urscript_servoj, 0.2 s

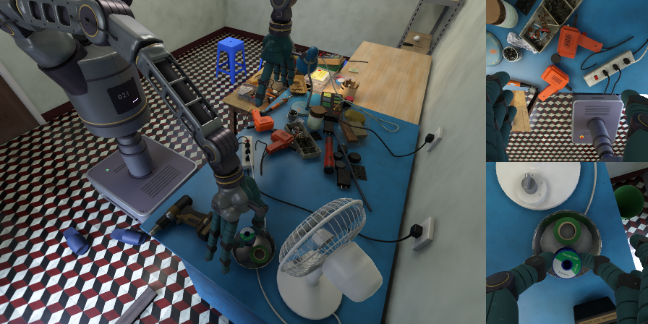R joints -10 83 -38 45 17 35 100, 1025 -236 82, 35 -10 -93, -28 -96 0, 40, tips 0 -36 231, 37 125 232, 0 32 233, -37 139 226. L joints 4 46 -7 78 -18 55 92, 793 332 280, 0 0 -100, 0 -100 0, 202, tips 0 120 232, 37 -117 234, 0 -117 234, -37 -117 234. Torso joints 179. Camera 1186 -545 829, -35 57 -74, 84 54 2
servoj([-0.1670, 1.4486, -0.6711, 0.7917, 0.2987, 0.6175, 1.7521]) # right
rq_move(205) # right
set_thumb([0.000, -0.036, 0.231]) # right
set_index([0.037, 0.125, 0.232]) # right
set_middle([0.000, 0.032, 0.233]) # right
set_ring([-0.037, 0.139, 0.226]) # right
servoj([0.0620, 0.7948, -0.1268, 1.3600, -0.3149, 0.9569, 1.5997]) # left
rq_move(0) # left
set_thumb([0.000, 0.120, 0.232]) # left
set_index([0.037, -0.117, 0.234]) # left
set_middle([0.000, -0.117, 0.234]) # left
set_ring([-0.037, -0.117, 0.234]) # left
set_torso([0.179])

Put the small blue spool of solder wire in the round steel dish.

servoj([-0.1558, 1.4726, -0.6684, 0.7788, 0.3009, 0.5957, 1.7549]) # right
rq_move(224) # right
set_thumb([0.000, -0.029, 0.229]) # right
set_middle([0.000, 0.022, 0.230]) # right
set_ring([-0.037, 0.142, 0.224]) # right
servoj([0.0619, 0.7947, -0.1267, 1.3597, -0.3147, 0.9580, 1.5995]) # left
